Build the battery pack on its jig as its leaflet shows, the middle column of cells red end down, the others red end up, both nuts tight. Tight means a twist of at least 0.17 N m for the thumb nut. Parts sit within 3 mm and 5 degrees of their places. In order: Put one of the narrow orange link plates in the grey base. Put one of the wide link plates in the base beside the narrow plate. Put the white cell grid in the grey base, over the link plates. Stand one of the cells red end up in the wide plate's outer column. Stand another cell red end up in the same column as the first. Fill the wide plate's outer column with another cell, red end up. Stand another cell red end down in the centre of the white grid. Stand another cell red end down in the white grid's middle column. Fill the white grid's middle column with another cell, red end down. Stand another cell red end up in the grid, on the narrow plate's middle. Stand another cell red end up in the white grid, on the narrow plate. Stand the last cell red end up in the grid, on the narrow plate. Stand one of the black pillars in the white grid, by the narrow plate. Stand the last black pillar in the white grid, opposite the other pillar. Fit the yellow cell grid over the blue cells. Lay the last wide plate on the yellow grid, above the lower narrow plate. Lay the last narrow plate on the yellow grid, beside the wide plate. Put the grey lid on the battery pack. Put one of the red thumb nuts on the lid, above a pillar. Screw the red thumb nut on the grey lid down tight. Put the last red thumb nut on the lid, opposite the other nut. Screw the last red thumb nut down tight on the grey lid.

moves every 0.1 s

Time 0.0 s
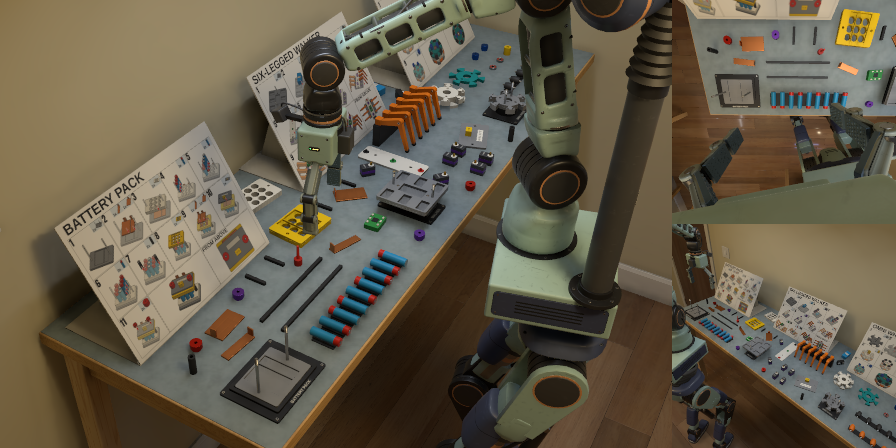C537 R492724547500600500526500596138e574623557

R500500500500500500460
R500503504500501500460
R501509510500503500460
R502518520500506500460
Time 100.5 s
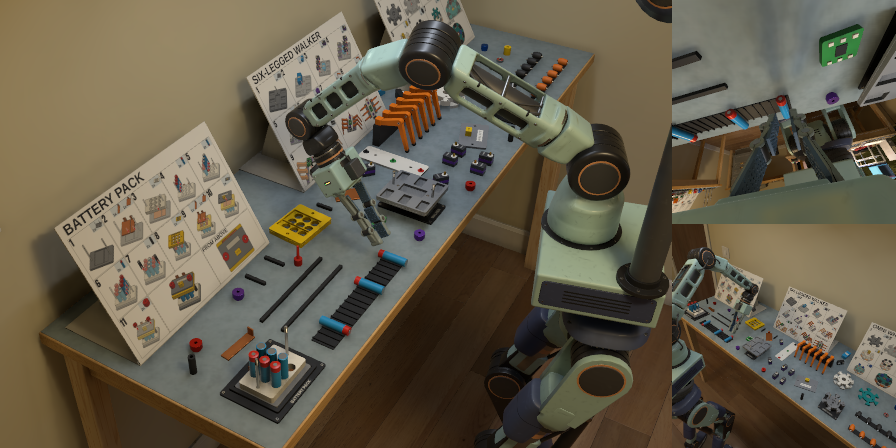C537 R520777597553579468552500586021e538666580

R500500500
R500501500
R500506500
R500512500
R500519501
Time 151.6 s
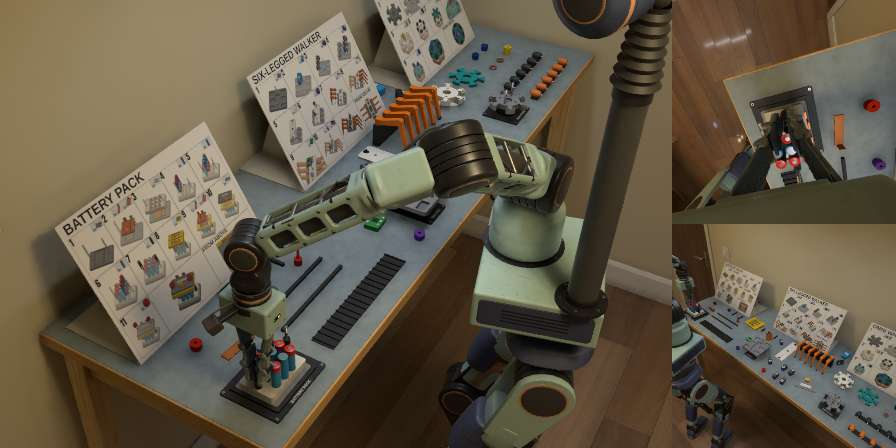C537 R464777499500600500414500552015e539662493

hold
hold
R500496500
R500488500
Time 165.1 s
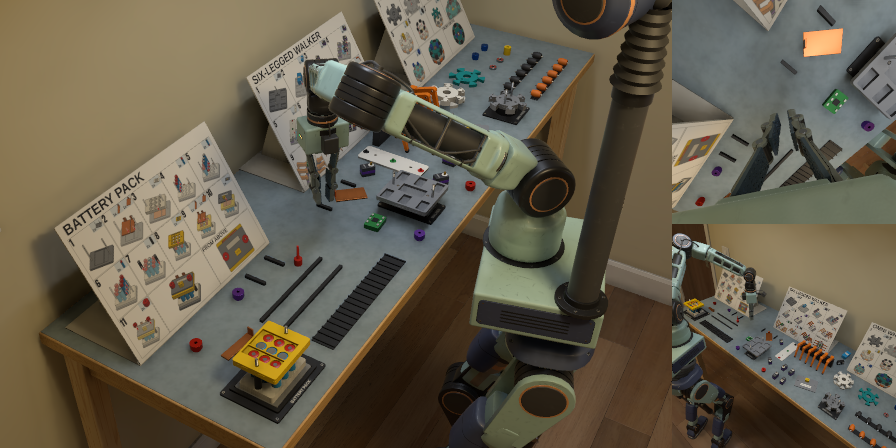C537 R492768623501600499594499535016e507666544

R511508553501509501500e489515544
R511509551501508500500e492516544
R509511545501508500500e495515540
R506511532501506501500e497513528
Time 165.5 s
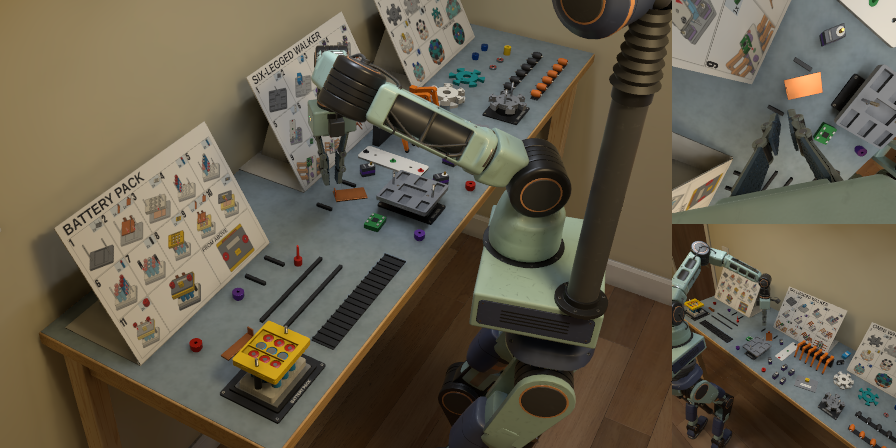C537 R496773645501600499597499523016e504673563

R504509520501503501500
R501505508501501500500
hold
R500500500
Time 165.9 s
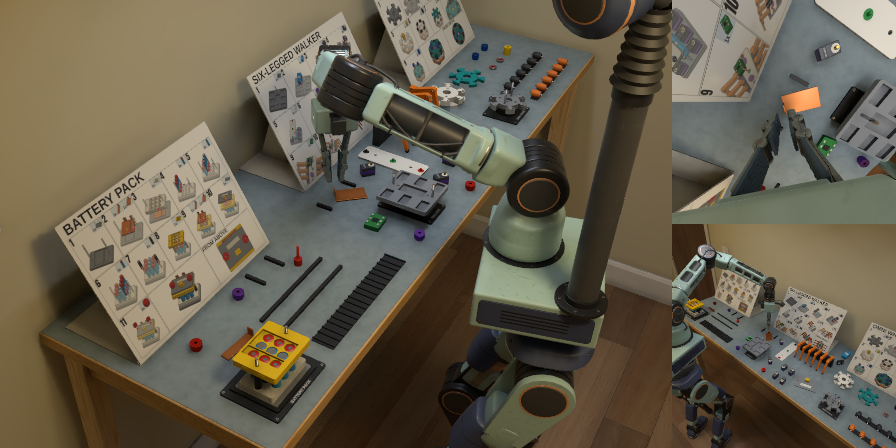C537 R497775650501600499598500520016e503675568

hold
hold
hold
R500502501
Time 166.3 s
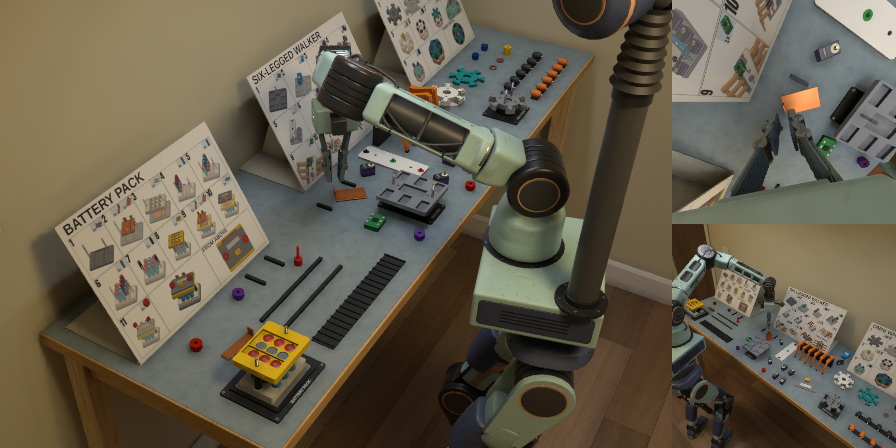C537 R497775650500600500598500520016e503675568

R500506503
R500513504
R500520503
R500523502
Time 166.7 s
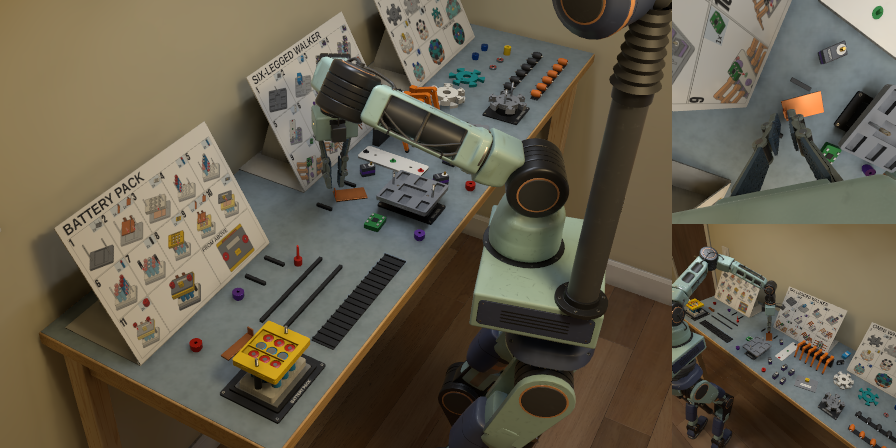C537 R497782652501600500598499520016e502678570

R501522501e496512504
R500515500e497509502
R500509499e498505500
Re499502500
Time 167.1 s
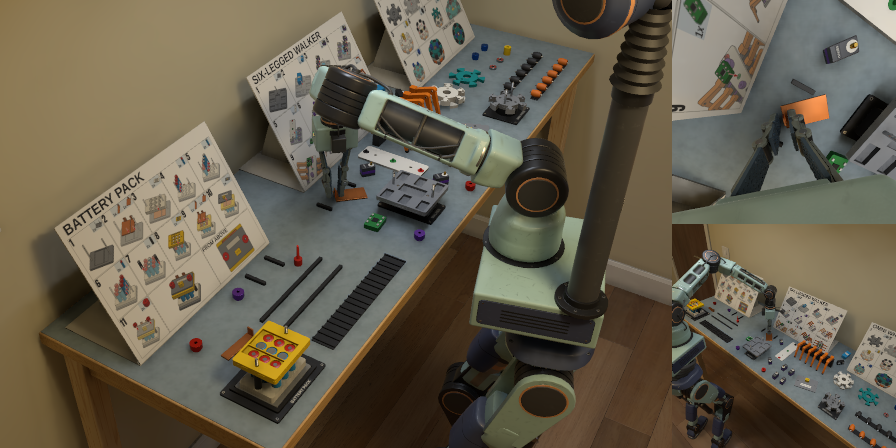C537 R497788652500600500598500520016e501682572

R500501500
hold
R500500500500500500484
hold
hold
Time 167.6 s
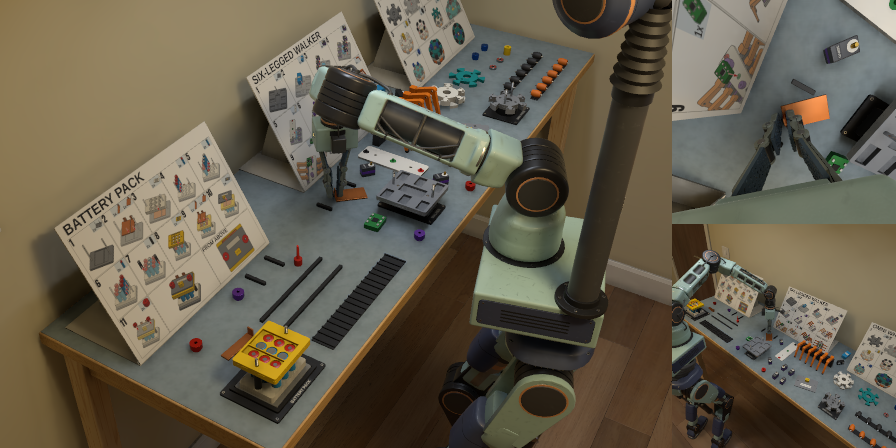C537 R497788652500600500598500520006e501682572

hold
hold
hold
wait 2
R500491500
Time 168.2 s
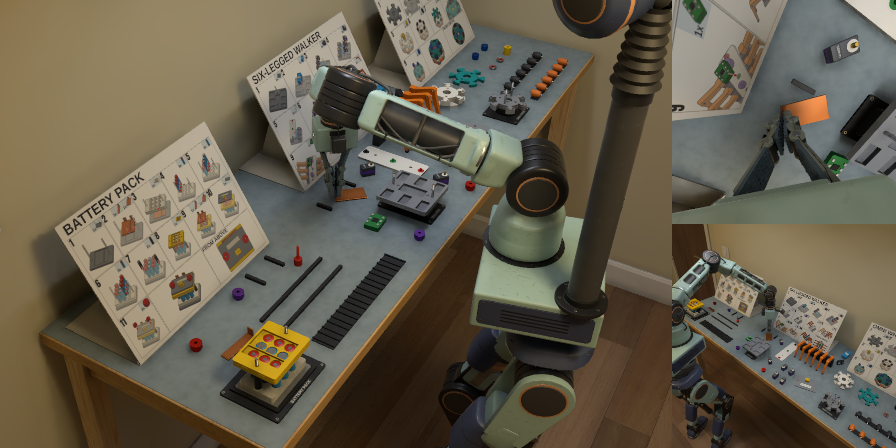C537 R497787652500600500598500520002e501682572

R500480499
R499469493500501500500
R497466485500502500500e504482480
R492471472500504500500e503484469
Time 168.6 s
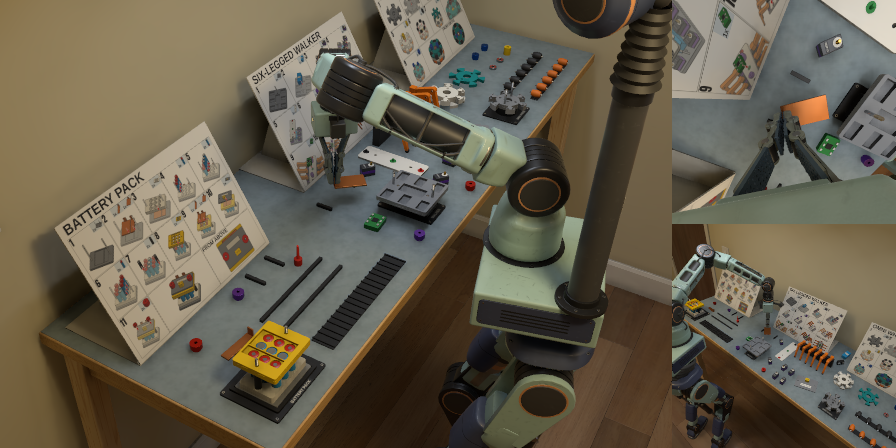C537 R496774647500600500598500518002e503675566

R489481459500506500500e503486460
R487488451499508499500e504489455
R486491447499509499500e506491453
R486493447499508499500e508493453
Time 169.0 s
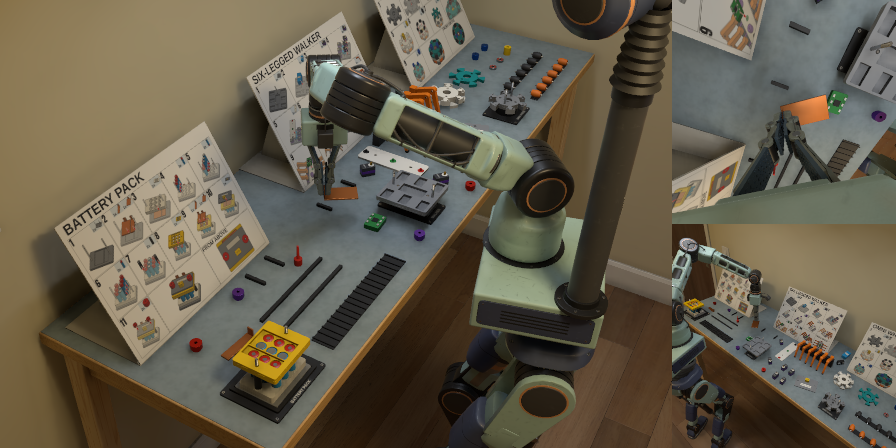C537 R491769626500600500600500506002e505670547

R485493446499508500500e511493453
R486493446499509500500e513495454
R486494446499509500500e515496455
R486493447500508500500e517499457
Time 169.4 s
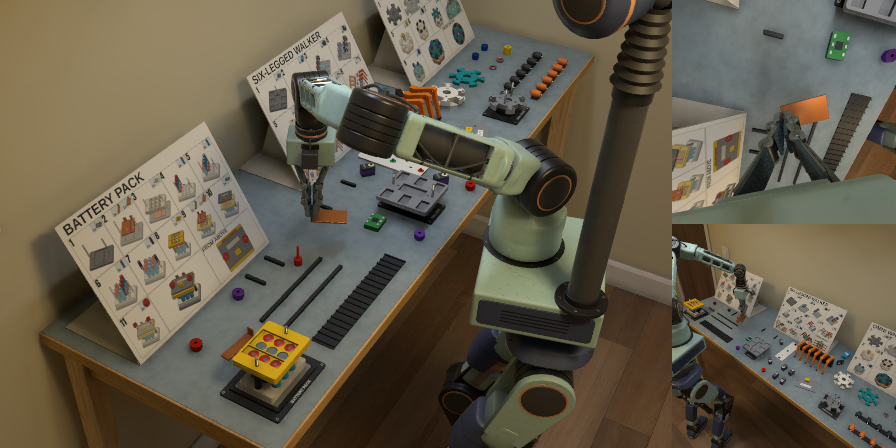C537 R485766602500600500600500493002e511667526

R485493447499508500500
R485493446499509499500
R486493447499509499500e521502464
R486493446499508500500e523504464
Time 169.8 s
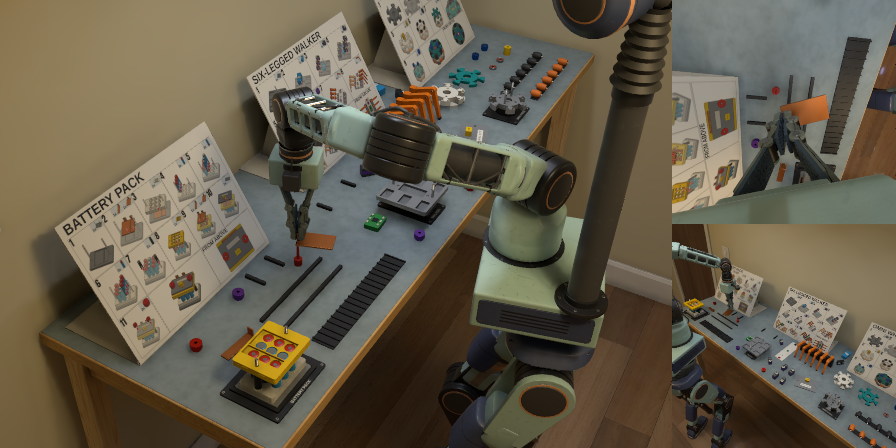C537 R478763579500600500598500480002e520667509

R486493446499508500500e523504467
R486493447500508500500e523504471
R486493446499509500500e523505473
R486493446499509500500e521506476
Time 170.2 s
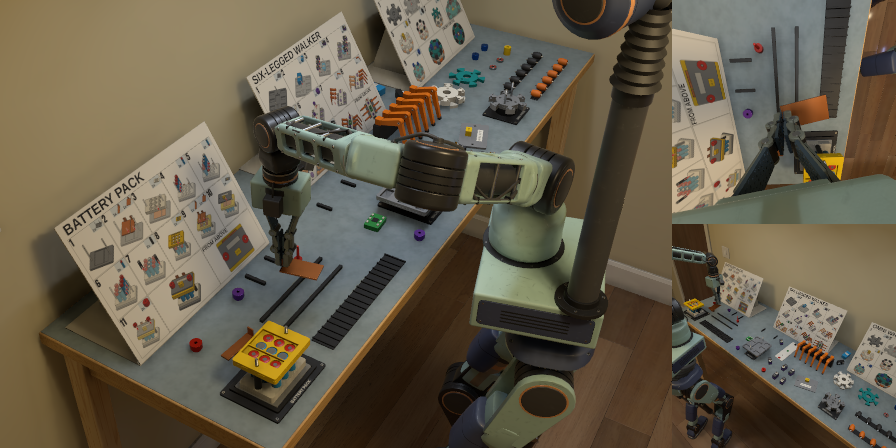C537 R472760555500600500594500467002e531670495

R486493447499508500500e519506479
R486493446499508500500e518507481
R486493447500508500500e517507484
R486495449500508500500e514508487
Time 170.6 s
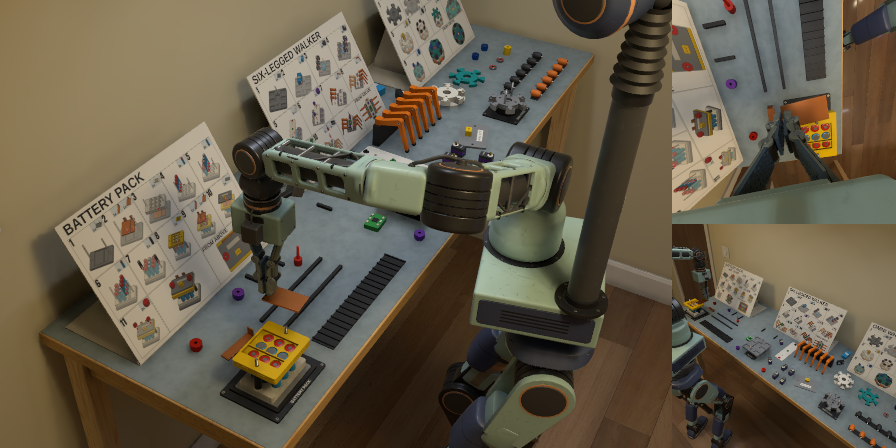C537 R466757532500600501590500456002e539673486

R487499453499508500500e510509489
R490508464499506500500e505511491
R494518476499504500500e501512493
R497521488e499510496
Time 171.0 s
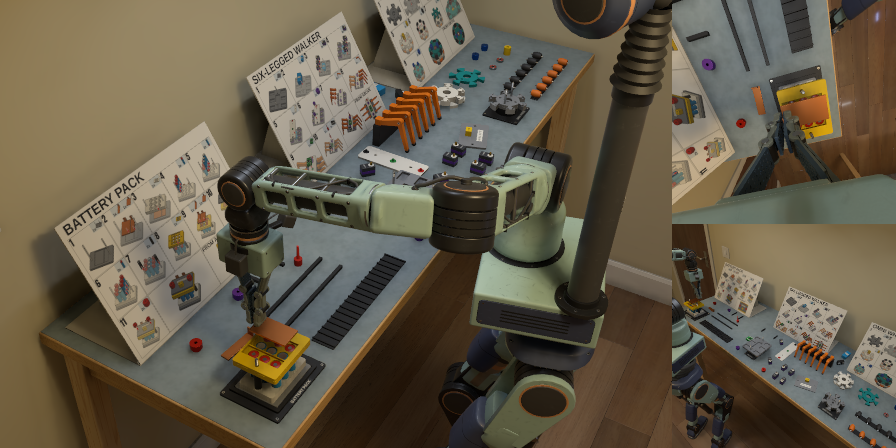C537 R463762518501600500586499449002e541678482

R499518497e499508497
R500510500
hold
R500500500
hold
R500500500500500501500
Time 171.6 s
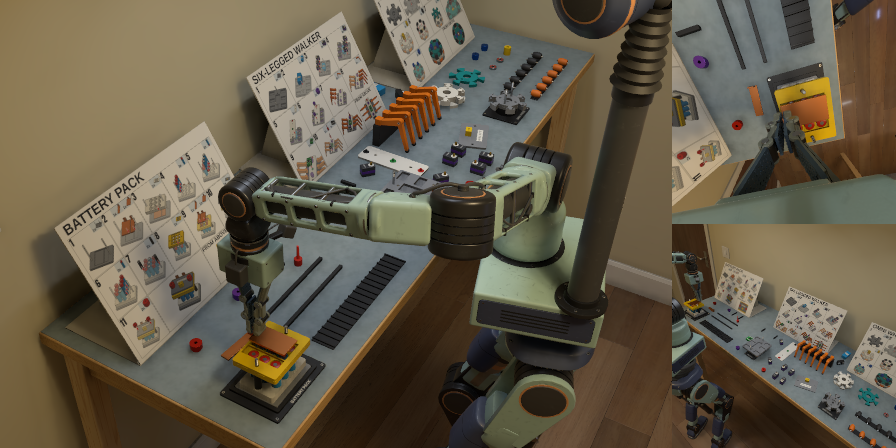C537 R462765517500600500586500448002e541680481

R500500500498500503500
R500500500497500504500
R500502501498500504500
R500503500498500504500
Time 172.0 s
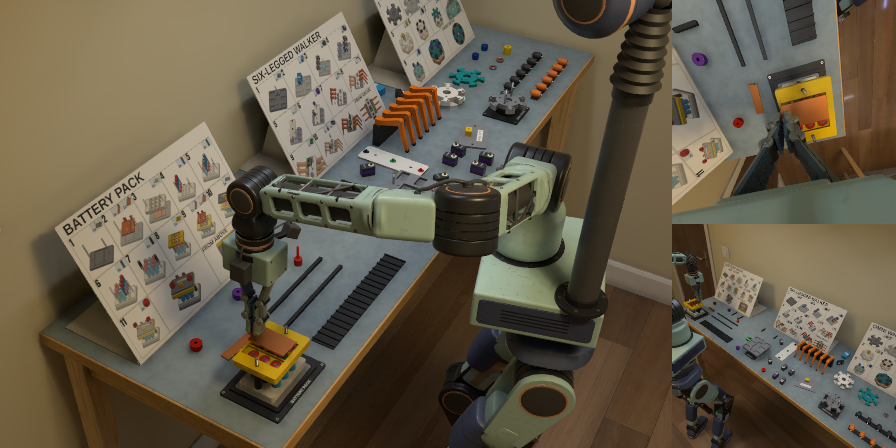C537 R462766517495600497586502448002e542679481

R502503500
R502502501500500500500
R501502500502500497500
R500503500503500495500
